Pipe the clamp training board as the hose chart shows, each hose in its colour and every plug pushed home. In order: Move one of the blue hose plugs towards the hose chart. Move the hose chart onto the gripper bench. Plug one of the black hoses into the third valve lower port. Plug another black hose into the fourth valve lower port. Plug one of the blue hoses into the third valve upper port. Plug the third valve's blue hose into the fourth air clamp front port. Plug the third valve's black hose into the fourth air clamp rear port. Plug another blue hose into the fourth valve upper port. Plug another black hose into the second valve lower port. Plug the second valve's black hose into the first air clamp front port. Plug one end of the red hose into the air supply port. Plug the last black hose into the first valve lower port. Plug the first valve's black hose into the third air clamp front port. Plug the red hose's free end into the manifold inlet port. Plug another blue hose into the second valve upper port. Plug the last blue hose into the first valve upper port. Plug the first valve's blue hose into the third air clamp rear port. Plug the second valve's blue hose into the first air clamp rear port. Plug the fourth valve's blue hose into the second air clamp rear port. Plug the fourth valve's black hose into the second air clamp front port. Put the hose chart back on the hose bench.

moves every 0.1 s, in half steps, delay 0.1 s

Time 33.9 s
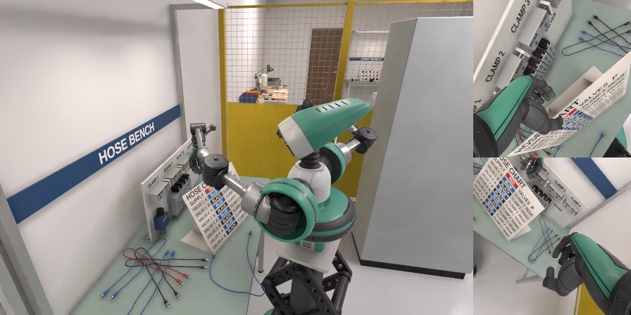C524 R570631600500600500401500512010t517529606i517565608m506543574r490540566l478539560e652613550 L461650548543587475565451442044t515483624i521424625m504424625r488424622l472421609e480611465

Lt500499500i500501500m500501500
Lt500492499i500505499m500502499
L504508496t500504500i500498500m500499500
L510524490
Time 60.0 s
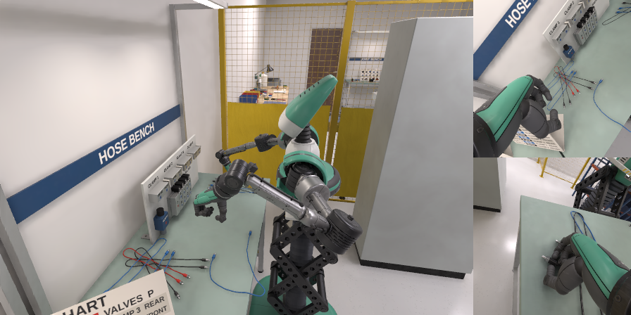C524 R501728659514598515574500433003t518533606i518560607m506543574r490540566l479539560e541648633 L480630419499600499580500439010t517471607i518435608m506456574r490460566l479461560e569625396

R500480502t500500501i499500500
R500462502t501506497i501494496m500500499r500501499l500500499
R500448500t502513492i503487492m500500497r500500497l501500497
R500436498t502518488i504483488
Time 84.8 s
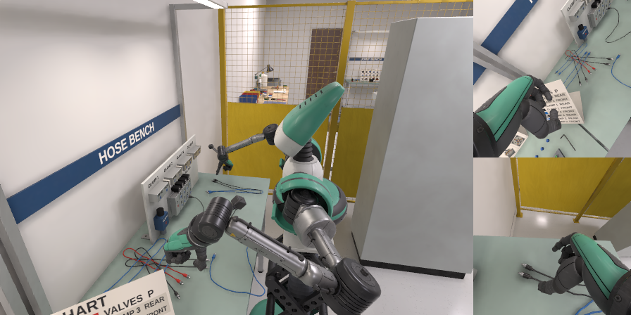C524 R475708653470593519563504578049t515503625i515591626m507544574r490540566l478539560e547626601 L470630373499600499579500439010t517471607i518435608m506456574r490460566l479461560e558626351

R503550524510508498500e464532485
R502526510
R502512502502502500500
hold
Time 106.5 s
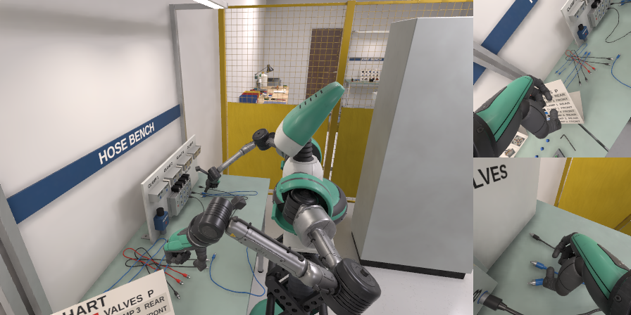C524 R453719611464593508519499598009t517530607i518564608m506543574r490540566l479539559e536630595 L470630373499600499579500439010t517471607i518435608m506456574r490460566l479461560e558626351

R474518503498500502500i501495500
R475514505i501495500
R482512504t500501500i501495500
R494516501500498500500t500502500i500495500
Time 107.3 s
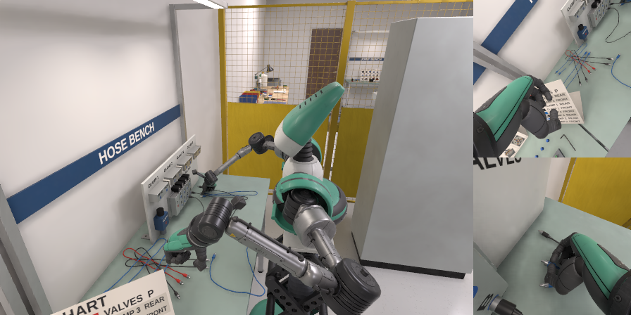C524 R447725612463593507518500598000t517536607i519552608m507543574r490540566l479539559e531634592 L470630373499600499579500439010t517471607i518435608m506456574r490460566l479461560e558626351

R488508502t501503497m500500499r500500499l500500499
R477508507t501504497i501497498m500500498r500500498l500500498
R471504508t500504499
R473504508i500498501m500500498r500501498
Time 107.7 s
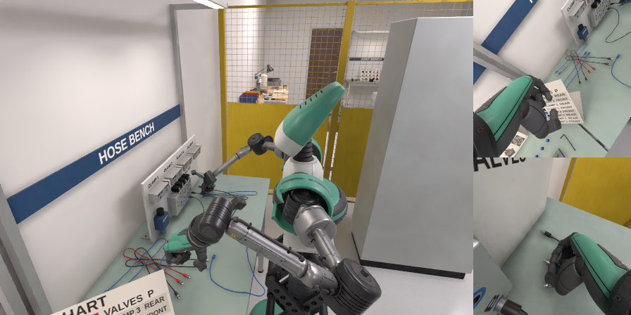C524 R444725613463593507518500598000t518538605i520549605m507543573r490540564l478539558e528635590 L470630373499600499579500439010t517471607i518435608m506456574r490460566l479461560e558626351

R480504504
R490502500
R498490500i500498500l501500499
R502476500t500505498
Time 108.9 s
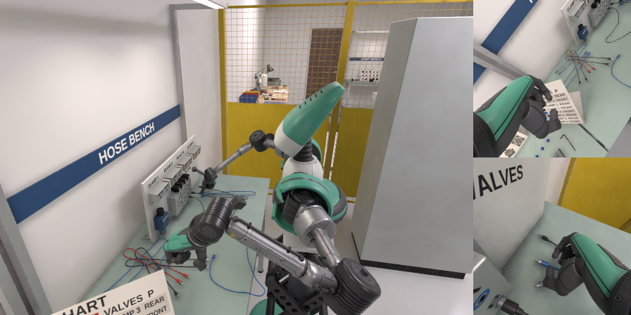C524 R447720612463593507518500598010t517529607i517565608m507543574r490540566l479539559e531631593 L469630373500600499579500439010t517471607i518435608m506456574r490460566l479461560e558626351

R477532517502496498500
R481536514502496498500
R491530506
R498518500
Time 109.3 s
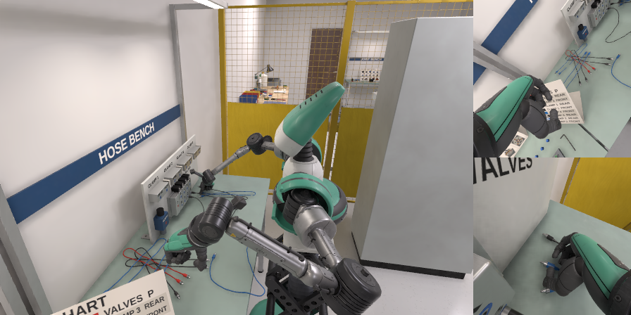C524 R443726614464593507516499599010t517529606i518565608m507543574r490540566l479539559e527635589 L470630373499600499579500439010t517471607i518435608m506456574r490460566l479461560e558626351

R500510498
hold
hold
R500504500t500502501i500497500
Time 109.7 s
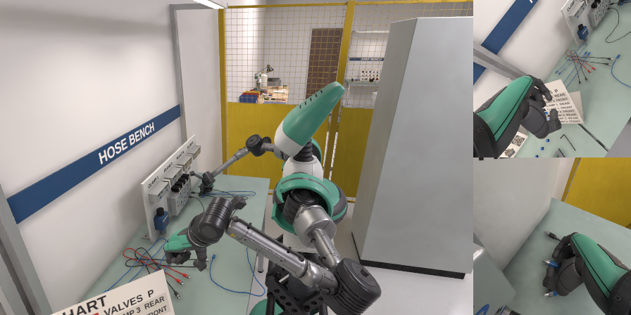C524 R443727614464593507516499599010t518529606i518565608m507543574r490540566l479539559e527636589 L470630373499600499579500439010t517471607i518435608m506456574r490460566l479461560e558626351

Rt500504500i501495500
hold
Rt500503500i501495500
R500502502i500495500
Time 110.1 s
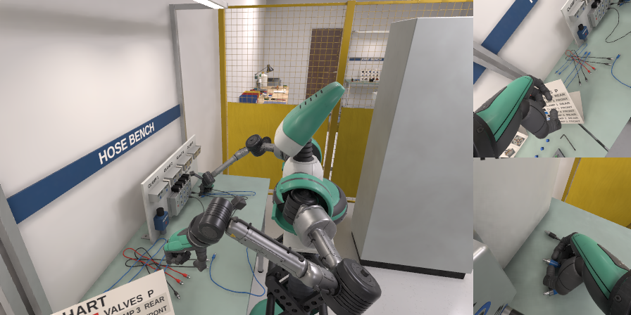C524 R443727614464593507516499599004t518533606i519560608m507543574r490540566l479539559e527636589 L470630373499600499579500439010t517471607i518435608m506456574r490460566l479461560e558626351

R500494502t499502500i500495500
R500484502t500501499i500497498
R500464500t501509495i502492494m500500497r500501498l500500498
R502448500t501511494i502491494r500500497
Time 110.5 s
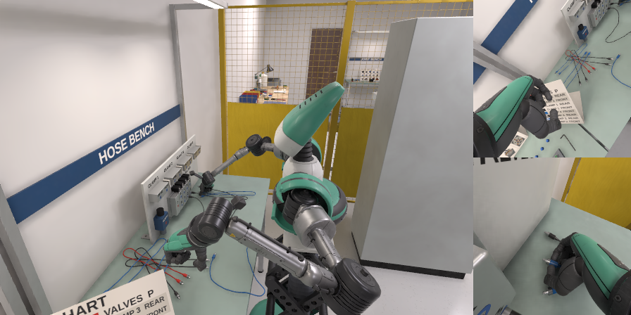C524 R443725614464593507516499599002t518533606i519557607m507543574r490540566l479539559e528634590 L469630373500600499579500439010t517471607i518435608m506456574r490460566l479461560e558626351

R502436500t501507496i501494497m500500497l501500497
R500436500t501508497i501492497m500500497r500500497
R498456500t501509496i501491496m500500497r500500497l501501497
Rt501508496i502492496m500500497r500500497
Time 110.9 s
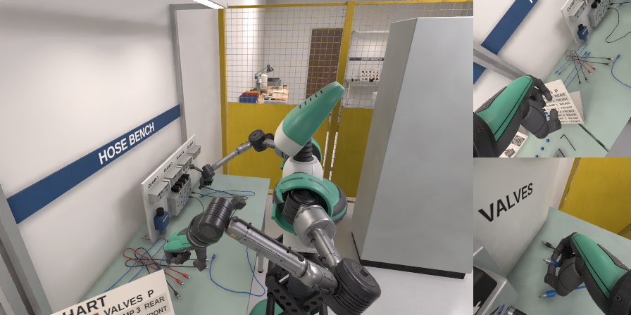C524 R443713614464593507516499599000t518535605i519556607m507544570r490540562l479539556e532628593 L470630373499600499579500439010t517471607i518435608m506456574r490460566l479461560e558626351

R500500500t501508496m500500497r500500497l500500498
Rm500500497r500500497l500500498
Rm500500497l500500498
hold
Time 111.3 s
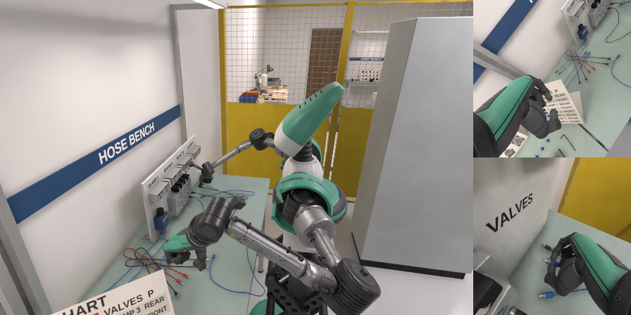C524 R443712614464593507516499599000t518535606i520556607m507544566r491540558l479540553e532628593 L469630373500600499579500439010t517471607i518435608m506456574r490460566l479461560e558626351

Ri500492496m500501498r499501499l500501499
hold
hold
Rm500501499r500501499l500501499
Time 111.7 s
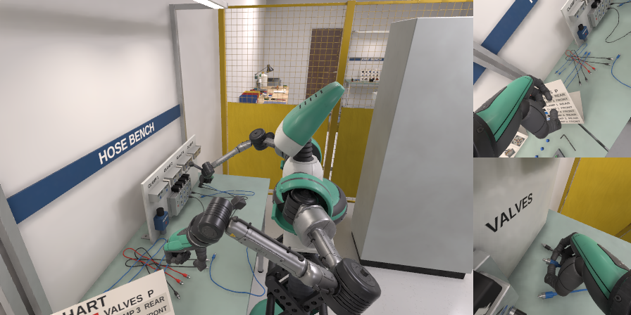C524 R443712614464593507516499599001t518535606i519556607m507544564r490541557l479541552e532628593 L470630373499600499579500439010t517471607i518435608m506456574r490460566l479461560e558626351

hold
hold
R507490503500500502500r500502499
R517478505499500504500
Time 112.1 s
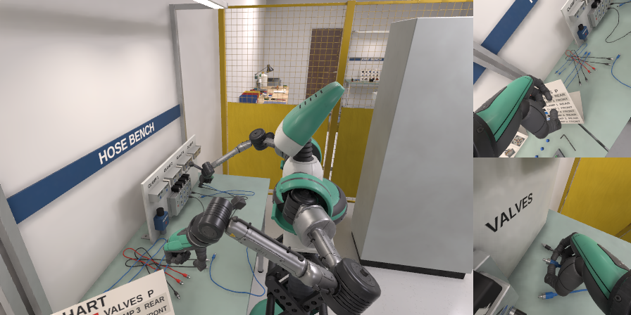C524 R443712614464593507516499599001t518535606i519556607m507545563r490542556l478542551e532628593 L470630373499600499579500439010t517471607i518435608m506456574r490460566l479461560e558626351

R533462511500500508500
R548446514502500510500
R563430519503500514500t502509495i502491495
R572418520501498516500t502511494i502489494
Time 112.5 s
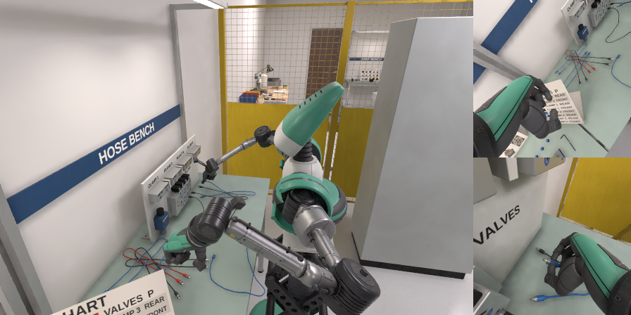C524 R450704617458591508516499599001t518535606i519556607m507545563r490543556l478542551e546624600 L469630373500600499579500439010t517471607i518435608m506456574r490460566l479461560e558626351

R578410520502498518500t502513493i503488493
R578404520504496518500t502515491i503486491
R578402520504494518500t502517490i504484490
R576402521502492518500t502519489i504483488
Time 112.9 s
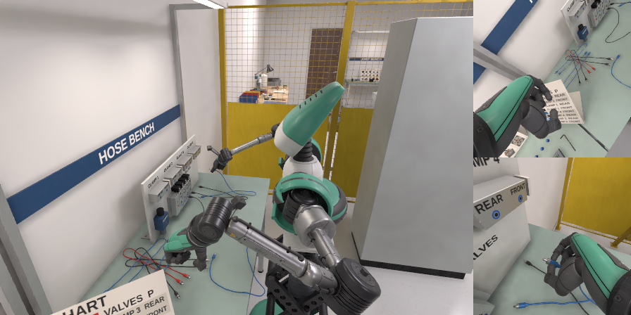C524 R466685621447584509514499599001t518535605i519556607m507545563r490543556l478542551e573624605 L470630373500600499579500439010t517471607i518435608m506456574r490460566l479461560e558626351

R576404519502492518500
R575404517502492518500t502520488i504481487e621540472
R573404517502490518500e609548463
R571402516500490518500e595550457
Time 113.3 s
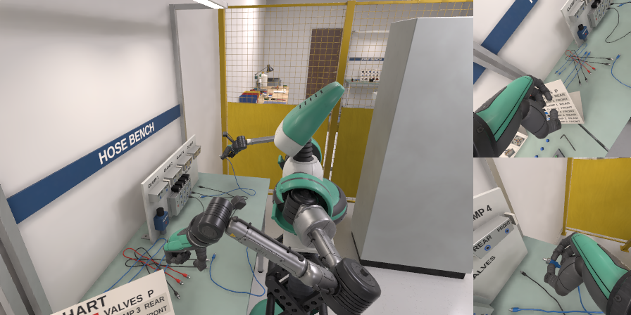C524 R481665624436577506509499600000t518535606i519556608m507545563r490543556l478542551e597632600 L470630373500600499579500439010t517471607i518435608m506456574r490460566l479461560e558626351

R571400518500490518500e580546454
R574402519502490518500
R572400522501488516500
R572402522501490512500e536526468
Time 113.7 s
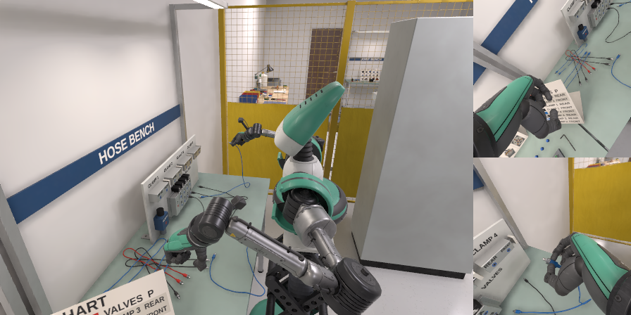C524 R495644627427568502502499600000t518535606i519556608m507545563r490543556l478542551e612640591 L470630373499600499579500439010t517471607i518435608m506456574r490460566l479461560e558626351

R568400522500490508500e522522479
R565400525499490504500e501508496
R563396528500490500500e495500505
R567400527500490498500e486492513
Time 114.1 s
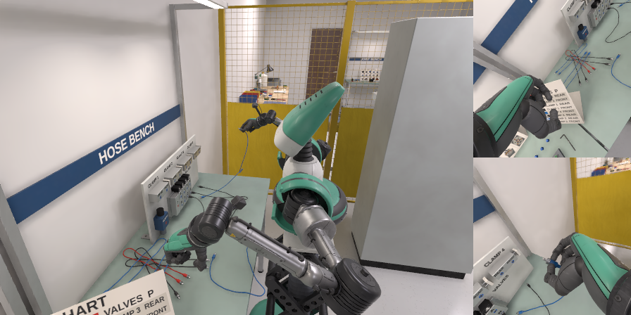C524 R509623632424564496495499600000t518535606i519556608m507545563r490543556l478542551e614643589 L470630373499600499579500439010t517471607i518435608m506456574r490460566l479461560e558626351

R567398525500490500500e479484519
R563400526500492500500e474478524
R554404525500494500500e469472527
R546418525500494500500e470470525
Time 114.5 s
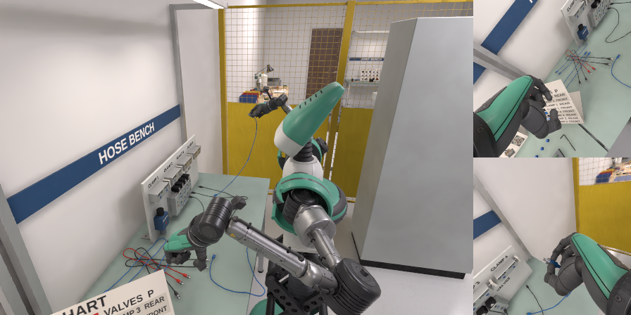C524 R523603637424565492488499599000t518535606i519556608m507545563r490543556l478542551e609638593 L470630373499600499579500439010t517471607i518435608m506456574r490460566l479461560e558626351

R537436521e476472520
R530454516e481478514
R519472510500500500500t502518489i504483488e488486509
R509488504t501514492i503486491m500500499e495496503
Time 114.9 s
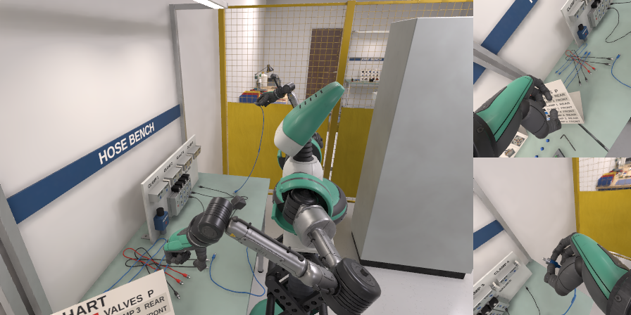C524 R530591641424565490486499599000t518535606i519556608m507545563r490543556l478542551e605634596 L470630373499600499579500439010t517471607i518435608m506456574r490460566l479461560e558626351

Rt501509496i502491495r499501499l500501499
hold
hold
Rl500499500
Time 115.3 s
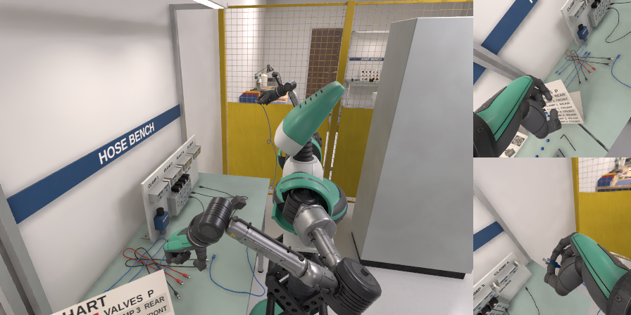C524 R531590641424564490486499599001t518535606i520556608m507545562r489544555l478543550e604634596 L470630373499600499579500439010t517471607i518435608m506456574r490460566l479461560e558626351

hold
Rt501510495r500499501
hold
hold
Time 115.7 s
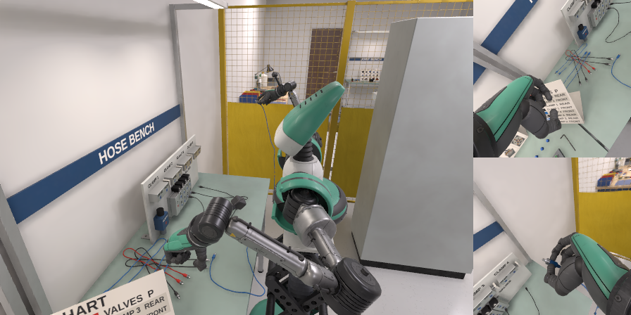C524 R531590641424564490486499599001t518535606i520556608m507545562r489543555l477542550e604634596 L470630373499600499579500439010t517471607i518435608m506456574r490460566l479461560e558626351

hold
hold
hold
hold
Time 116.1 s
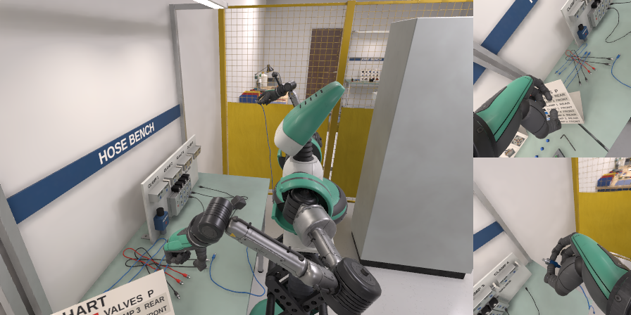C524 R531590641424564490486499599001t518535606i520556608m507545562r490543556l477542550e604634596 L470630373499600499579500439010t517471607i518435608m506456574r490460566l479461560e558626351

hold
hold
hold
hold
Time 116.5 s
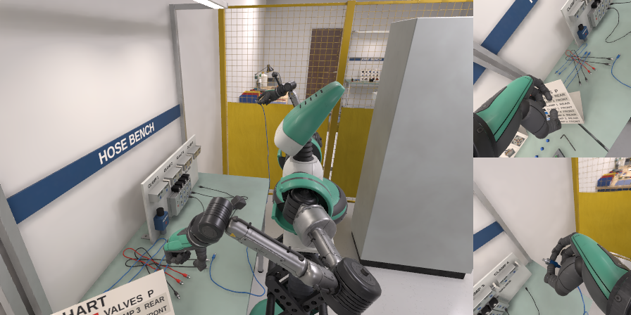C524 R531590641424564490486499599001t518535606i520556608m507545562r490543556l477542550e604634596 L470630373499600499579500439010t517471607i518435608m506456574r490460566l479461560e558626351

hold
hold
hold
hold
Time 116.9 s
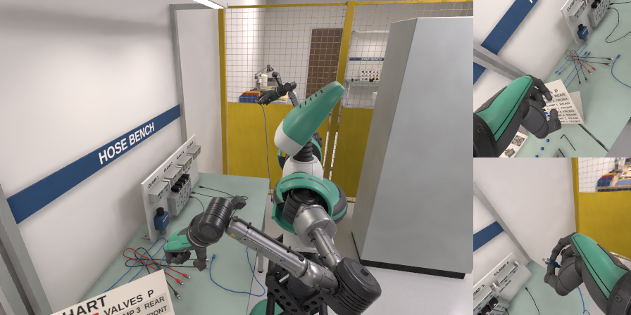C524 R531590641424564490486499599001t518535606i520556608m507545562r490543556l477542550e604634596 L470630373499600499579500439010t517471607i518435608m506456574r490460566l479461560e558626351

hold
hold
R500498500
hold
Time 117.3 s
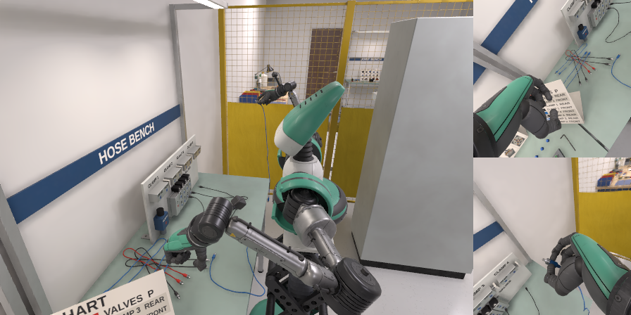C524 R531590641424564490486499599001t518535606i520556608m507545562r490543556l477542550e604634596 L470630373499600499579500439010t517471607i518435608m506456574r490460566l479461560e558626351

hold
hold
hold
hold
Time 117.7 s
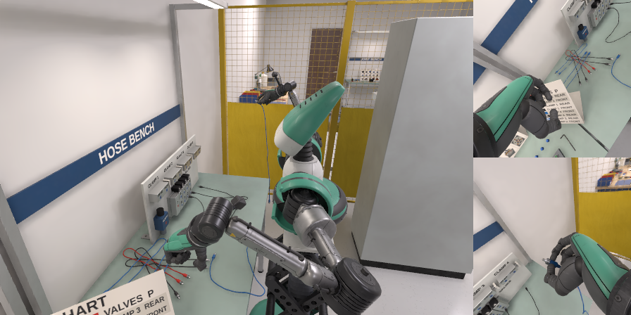C524 R531590641424564490486499599001t518535606i520556608m507545562r490543556l477542550e604634596 L470630373499600499579500439010t517471607i518435608m506456574r490460566l479461560e558626351

hold
hold
hold
hold
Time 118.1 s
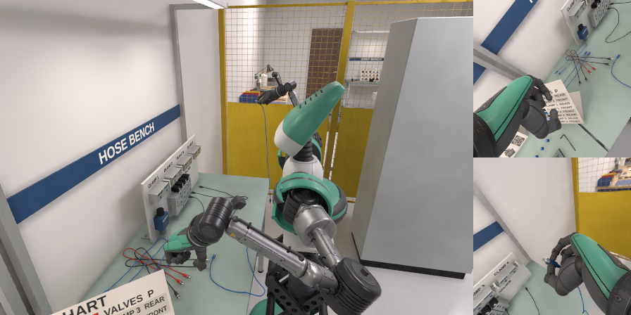C524 R531590641424564490486499599001t518535606i520556608m507545562r490543556l477542550e604634596 L470630373499600499579500439010t517471607i518435608m506456574r490460566l479461560e558626351

hold
hold
hold
hold
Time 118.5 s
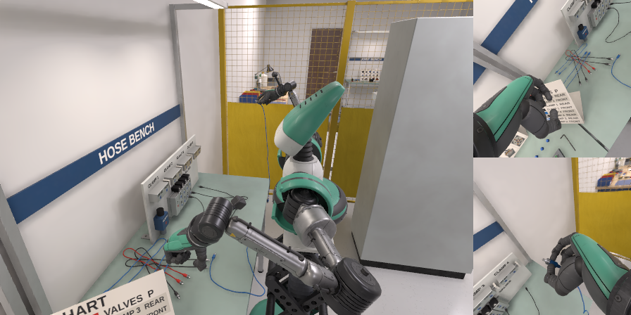C524 R531590641424564490486499599001t518535606i520556608m507545562r490543556l477542550e604634596 L470630373499600499579500439010t517471607i518435608m506456574r490460566l479461560e558626351

hold
R498484500
R498468498
R495446497
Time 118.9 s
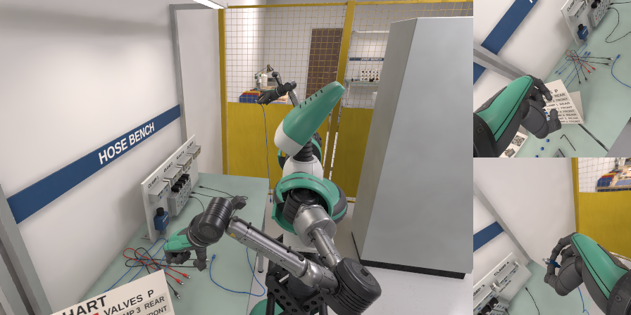C524 R531588641424564490486499599001t518535606i520556608m507545562r490543556l477542550e602632598 L470630373499600499579500439010t517471607i518435608m506456574r490460566l479461560e558626351

R491432496
R483412495
R475400497t502511495i501490494
R460400494t502513493i501488492
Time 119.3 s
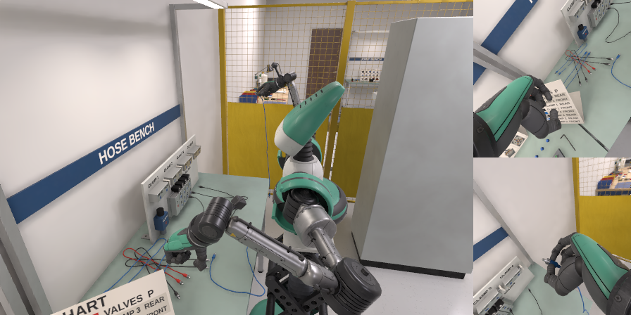C524 R529573641424564490486499599001t518535606i520556608m507545562r490543556l477542550e589620603 L470630373499600499579500439010t517471607i518435608m506456574r490460566l479461560e558626351

R445410491t503515492i501486491
R428426491t503517490i501484489
R417444493t503519489i502483488
R405476498t503520487i504481487e455466491
